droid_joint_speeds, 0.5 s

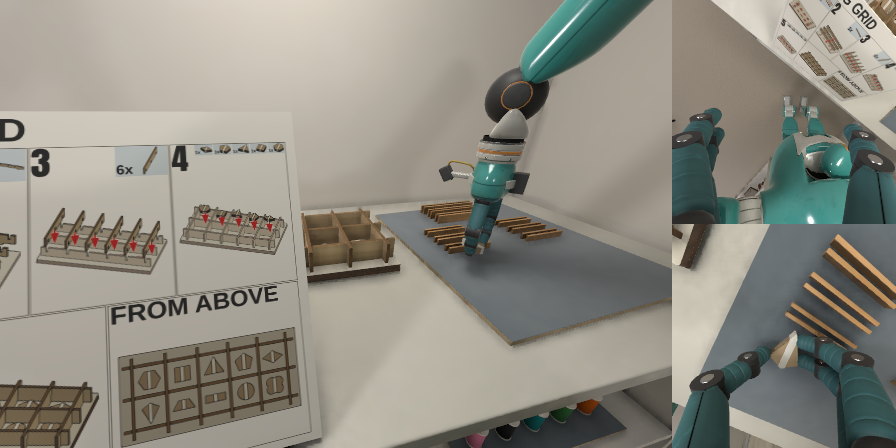R joints -2 123 -34 118 106 -33 98, 254 -513 50, 0 0 -100, 9 -100 0, 27, tips 0 -23 145, 12 21 146, -12 21 146. L joints 120 65 -53 107 -53 115 -8, 338 154 454, 0 0 -100, 0 -100 0, 126, tips 0 75 145, 12 -74 147, -12 -74 147. Torso joints 464. Base. Head -46 25. Camera 171 -66 264, 63 -65 -42, -72 -70 0

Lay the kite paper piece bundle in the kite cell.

[0.05, -0.05, 0.02, -0.06, 0.01, -0.09, -0.33, 0.91, 0.000, 0.000, 0.000, 0.000, 0.000, 0.000, 0.000, 0.000, 0.000, 0.00, 0.00, 0.00, 0.00, 0.00, 0.00, 0.00, 0.00, 0.000, 0.000, 0.000, 0.000, 0.000, 0.000, 0.000, 0.000, 0.000, 0.000, 0.000, 0.000, 0.000, 0.00, 0.00]
